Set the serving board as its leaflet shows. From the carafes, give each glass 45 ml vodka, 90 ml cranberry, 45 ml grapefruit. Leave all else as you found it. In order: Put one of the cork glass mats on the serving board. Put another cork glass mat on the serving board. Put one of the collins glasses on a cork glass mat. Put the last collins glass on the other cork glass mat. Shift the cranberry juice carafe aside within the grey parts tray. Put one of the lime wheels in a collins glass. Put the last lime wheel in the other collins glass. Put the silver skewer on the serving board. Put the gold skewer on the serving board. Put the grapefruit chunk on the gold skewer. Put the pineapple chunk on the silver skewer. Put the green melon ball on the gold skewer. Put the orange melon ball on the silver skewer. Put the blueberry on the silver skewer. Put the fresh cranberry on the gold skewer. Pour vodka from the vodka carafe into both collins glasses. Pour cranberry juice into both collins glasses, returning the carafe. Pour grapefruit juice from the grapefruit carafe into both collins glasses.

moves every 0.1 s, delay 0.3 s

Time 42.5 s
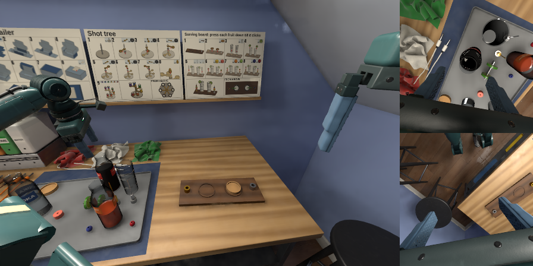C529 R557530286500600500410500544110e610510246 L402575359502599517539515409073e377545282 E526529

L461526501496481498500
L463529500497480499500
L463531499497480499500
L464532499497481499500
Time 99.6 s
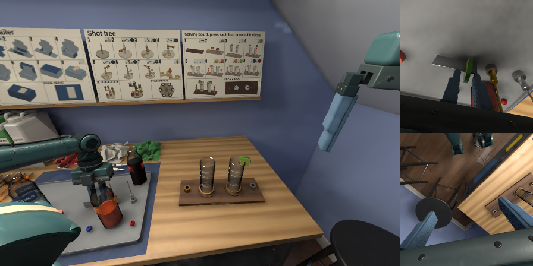C529 R557530286500600500410500544110e610510246 L411618339504597475599500517019e379545287 E526529

hold
L500495500
L500486500
L500481500
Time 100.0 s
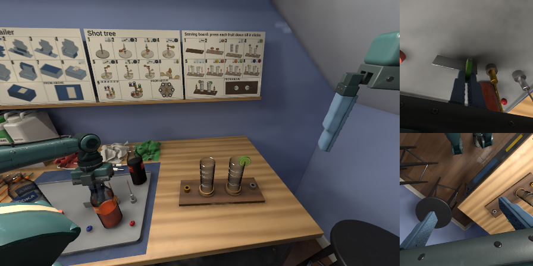C529 R557530286500600500410500544110e610510246 L411618339504597475599500517006e379545287 E526529

L499482501
L499487501
L500491501
hold
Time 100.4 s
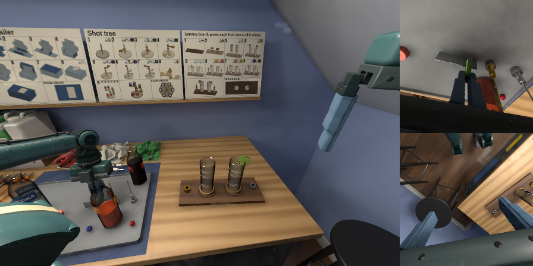C529 R557530286500600500410500544110e610510246 L411614339504597475599500517006e379545286 E526529

L501498500
hold
hold
hold
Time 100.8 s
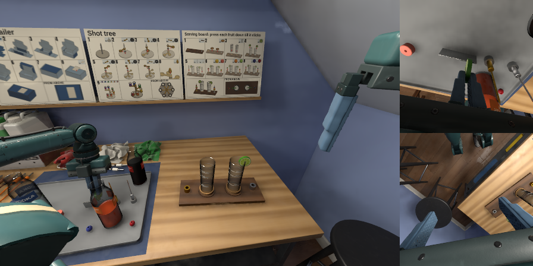C529 R557530286500600500410500544110e610510246 L410610339504597475599500517006e378544285 E526529

L500486499500499500500
L500470499500497500500
L502455500500495500500
L506448501500493501500
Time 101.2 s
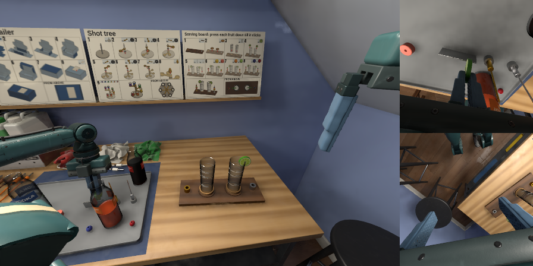C529 R557530286500600500410500544110e610510246 L411610339504597475599500517006e378544285 E526529

L518451504501489501500
L530460506501485501500
L539475507501482501500
L543488508501481501500
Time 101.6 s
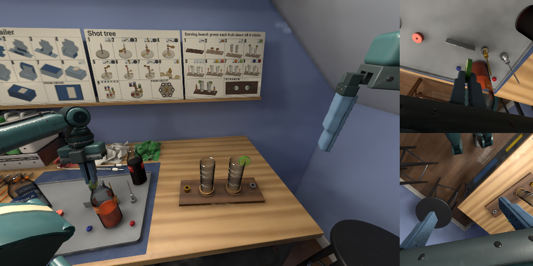C529 R557530286500600500410500544110e610510246 L412593339506597476597500524006e378544284 E526529

L546494509502480501500
L547495509502480500500
L547495509502480500500
L547496509501480500500
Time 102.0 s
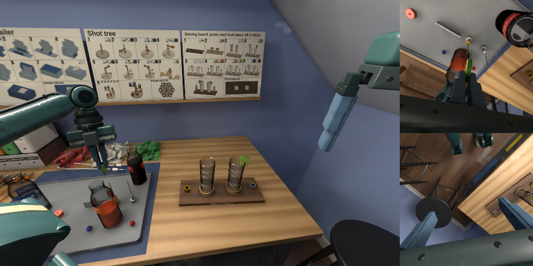C529 R557530286500600500410500544110e610510246 L426581342509597479589501546006e381545292 E526529

Re500499500 L546496509501480500500e518498525
L545497509500480499500
L545496509500480499500
L545496509500480499500
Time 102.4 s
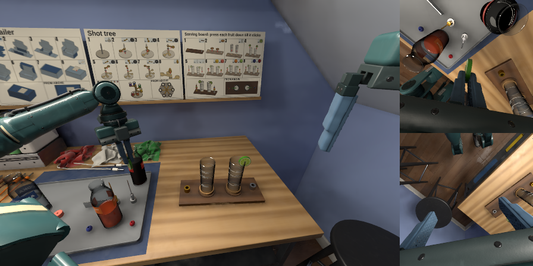C529 R557530286500600500410500544110e610510246 L446579346514598485572501570006e387546303 E526529

L545494509501480499500
L545494508501480498500
L546496507500480498500
L546497508500481498500e527496520
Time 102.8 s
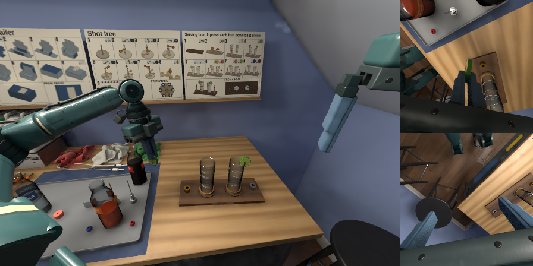C529 R557530286500600500410500544110e610510246 L465578349518598490549500587006e396545313 E526529

L546498508499481498500e529493519
L543499508499481497500e528497517
L537500506499484497500e526498514
L529501505500487498500
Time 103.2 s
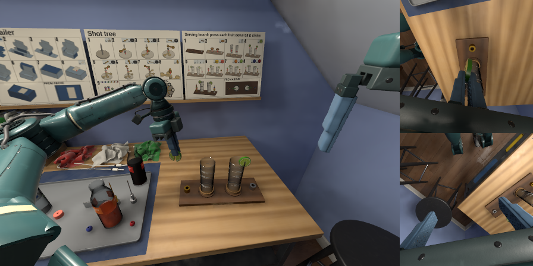C529 R557530286500600500410500544110e610510246 L484576352522597496523499597006e408544322 E526529

L519504504500491499500
L511507502500495499500
L504508501
L501507500
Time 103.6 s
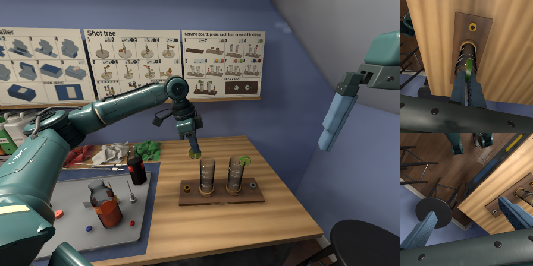C529 R557530286500600500410500544110e610510246 L500576355525597500500500600006e418542328 E526529

hold
hold
L500500500
hold
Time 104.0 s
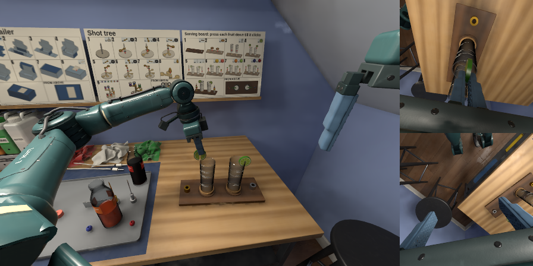C529 R557530286500600500410500544110e610510246 L503578356526596501495500600006e420543329 E526529

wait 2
L500501499
L500505499
L499511499
L499516500
L499517500
L500514500
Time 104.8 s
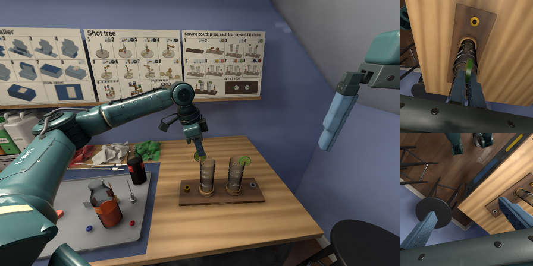C529 R557530286500600500410500544110e610510246 L503579355526597501495500600006e420544329 E526529

L500509500
hold
hold
hold
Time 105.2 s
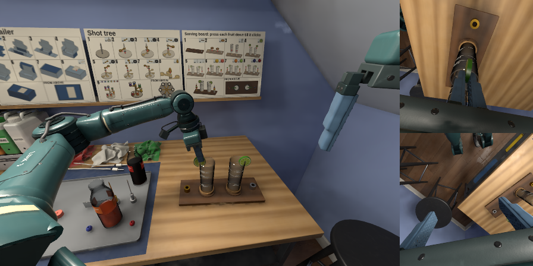C529 R557530286500600500410500544110e610510246 L502586355526596501495500600006e419546328 E526529

L500501500500500500515
hold
hold
hold
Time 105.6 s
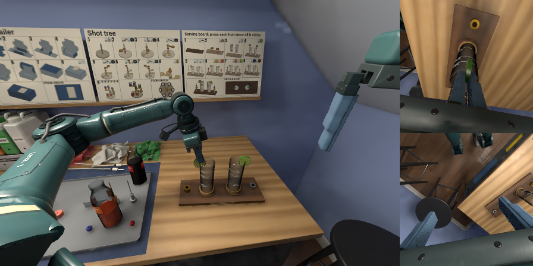C529 R557530286500600500410500544110e610510246 L502587355526596501495500600006e419547328 E526529

hold
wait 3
L497488500501501501504
L492478499502502503500
L482481496504505508500
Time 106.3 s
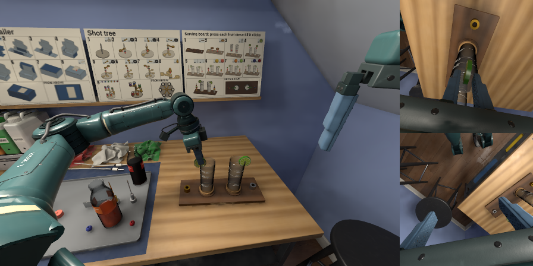C529 R557530286500600500410500544110e610510246 L502587355526596501495500600021e419547328 E526529

L472492493506508512500
L466499492507510514500
L464500492508511514500
L464501492507511515500
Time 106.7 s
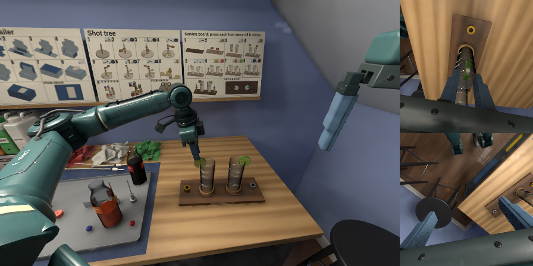C529 R557530286500600500410500544110e610510246 L497581354519598504501496600025e418544328 E526529

L465500492507510515500
L465499492506510515500e486495491
L464499492506510516500e485493490
L464499492505510516500e486495490
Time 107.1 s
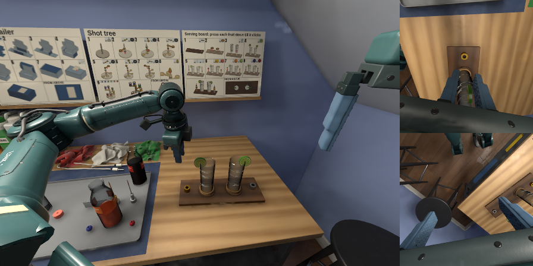C529 R557530286500600500410500544110e610510246 L482581351500599514518487597025e412542325 E526529

L464501492504510516500e487500490
L465506493504510516500
L466515492504510517500
L468528492503509516500
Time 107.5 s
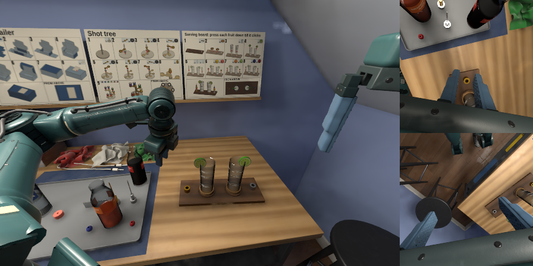C529 R557530286500600500410500544110e610510246 L468581348482595523535484592025e406541321 E526529

L470539492502508515500
L472546494502507514500
L476546495502506513500
L481540496501505510500
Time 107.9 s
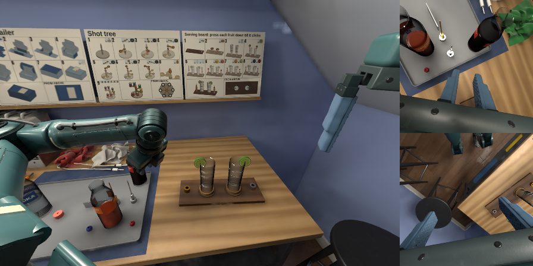C529 R557530286500600500410500544110e610510246 L454589345464588532551489586025e400543316 E526529

L485533496501504508500
L489523497501503506500
L494515498500502504500
L497509499500501502500
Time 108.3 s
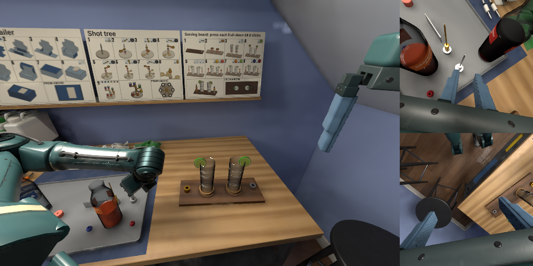C529 R557530286500600500410500544110e610510246 L444607343453580537559497581025e397549313 E526529

L498506499500501501500
hold
hold
hold
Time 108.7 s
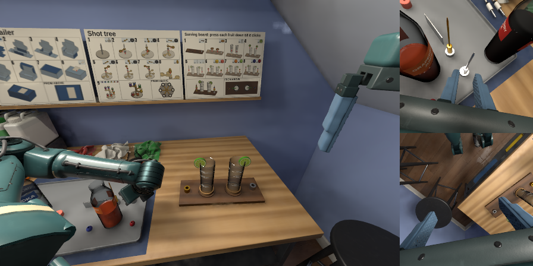C529 R557530286500600500410500544110e610510246 L441613342449577539561500579025e397552313 E526529

L494508504
L488515507
L487517508
L490513507
L494509505
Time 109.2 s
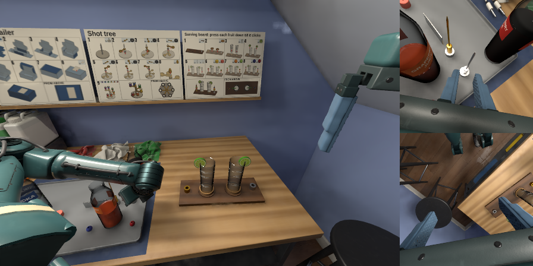C529 R557530286500600500410500544110e610510246 L441614342450577540561500579025e396552313 E526529

L496506503
hold
hold
hold
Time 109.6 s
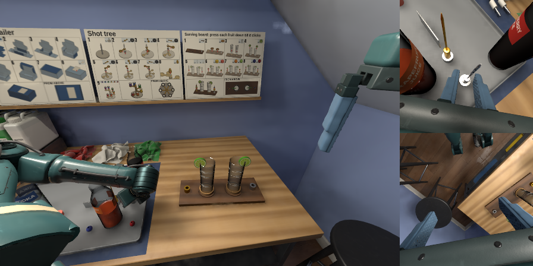C529 R557530286500600500410500544110e610510246 L436620345449577539561500579025e394553311 E526529

L500500500500500500475
hold
hold
hold
hold
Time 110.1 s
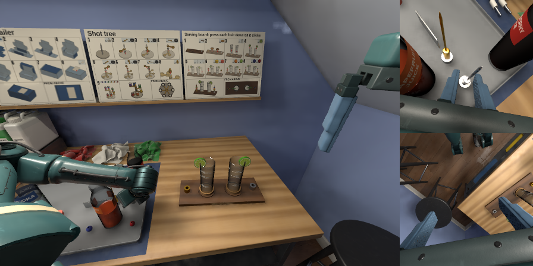C529 R557530286500600500410500544110e610510246 L436621345450577539561500579025e394553310 E526529

hold
L500496500
L500489500
L500485500
L500485500
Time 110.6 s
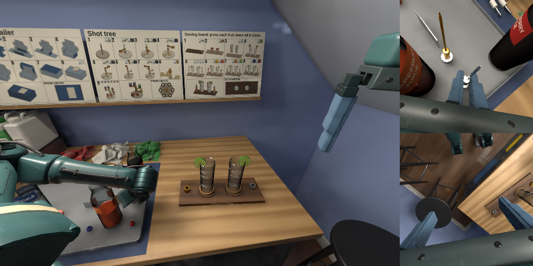C529 R557530286500600500410500544110e610510246 L436621346450577539561500579011e394553310 E526529

L500489500
L500493500
L500496500
hold
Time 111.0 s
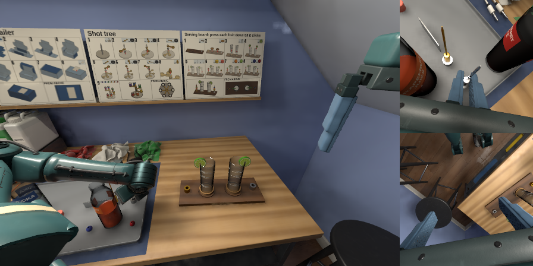C529 R557530286500600500410500544110e610510246 L436616346450577539561500579011e393551309 E526529

hold
hold
L509487501500501500500
L520473502500503500500e510493512
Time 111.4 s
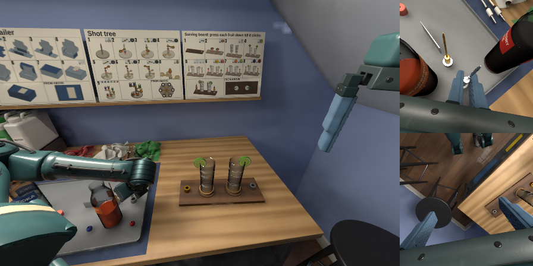C529 R557530286500600500410500544110e610510246 L436614346450577539561500579011e393551309 E526529

L530461503500504500500e516491518
L534456503500505500500e519488521
Re500500500 L535454503499505499500e524485521
L535453504499505499500e525473520
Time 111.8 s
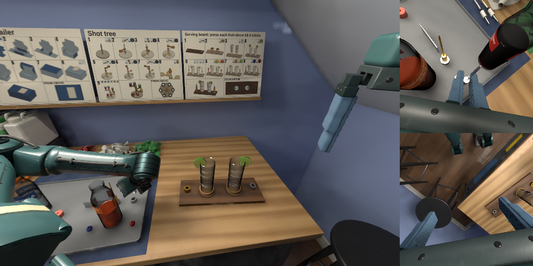C529 R557530286500600500410500544110e611510246 L441606346451577541563500577011e395550311 E526529

L535453504499505500500e528464519
L535453504500506500500e531459515
L539458504500506500500e532456512
L544463505500506500500e538455509
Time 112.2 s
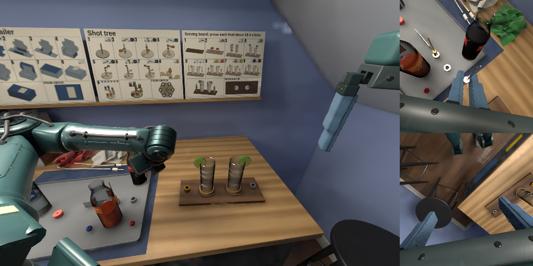C529 R557530286500600500410500544110e610509246 L456586347455578544569500572011e404542319 E526529

L550470507500506500500e545454506
L555478508500506499500e550456502
L558488509500506499500e555460499
L559494509500506500500e556470498
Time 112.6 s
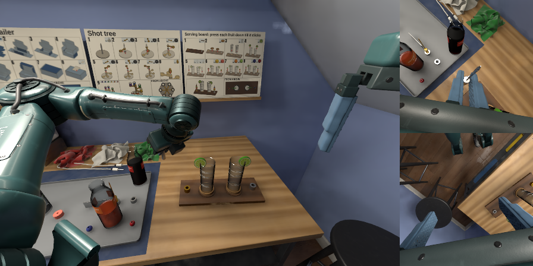C529 R557530286500600500410500544110e610510246 L473570349458578547575500566011e418525325 E526529

L558498508500506500500e555485500
L558500507500506499500e552497501
L558501507501506499500e551502500
L558500506501506499500
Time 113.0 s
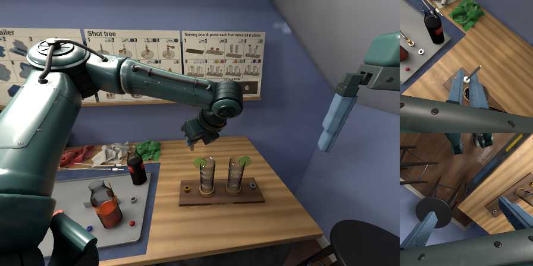C529 R557530286500600500410500544110e610510246 L496565353462578550580500560011e441508325 E526529

L558501506501506499500
L558503507500506500500
L558504508500506500500
L557507508500506500500
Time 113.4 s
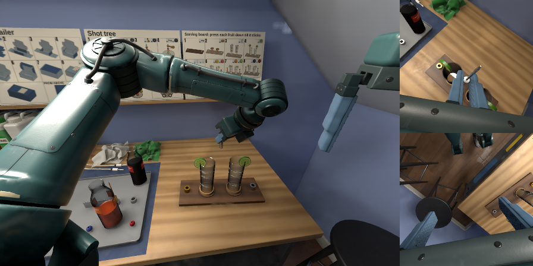C529 R557530286500600500410500544110e610510246 L521565355466578553584500554011e463508324 E526529

L551518507501506500500e545522487
L543532506501506500500e539525488
L528546505501505500500e526531496
L514555504501504500500e513535504
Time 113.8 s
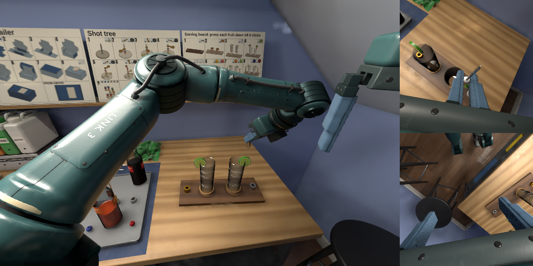C529 R557530286500600500410500544110e610510246 L544567358470578555588500547011e484514320 E526529

L504560502501503500500e505534507
L501559501501503500500e504531505
L501555501e504529502
L501547502500502500500e505525500
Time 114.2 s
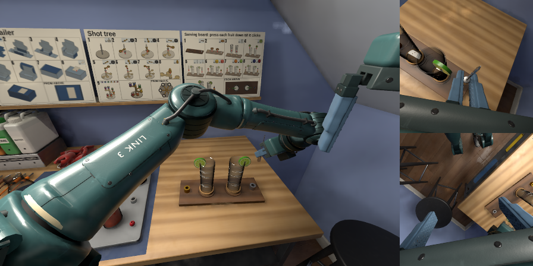C529 R557530286500600500410500544110e610510246 L555586359473577558591500541011e496526318 E526529

L500535501e503520500
L500524500
L500514499500501500500
L500508499
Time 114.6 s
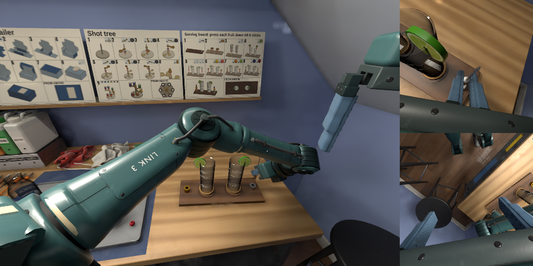C529 R557530286500600500410500544110e610510246 L555607360475576560592500539011e499538319 E526529

L500504500
hold
hold
hold
